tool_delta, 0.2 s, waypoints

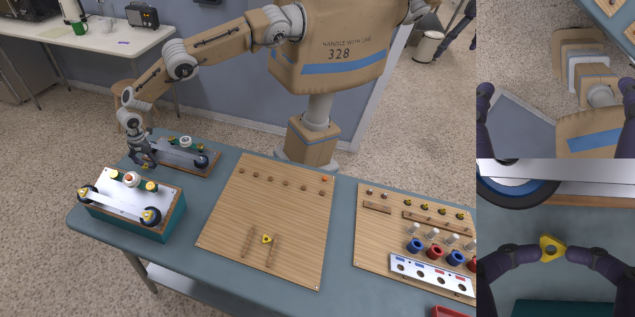R -361 751 697, 0 100 0, 94 0 -34, 21, tips 0 -21 130, 0 17 131. L 647 312 765, 0 100 0, -93 0 -37, 126, tips 0 75 146, 0 -74 147. Base. Camera 1653, 0 71 70, 100 0 0

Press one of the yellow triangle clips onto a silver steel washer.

R501501494500500500485t500504498i500494498 L500500500 B500500500
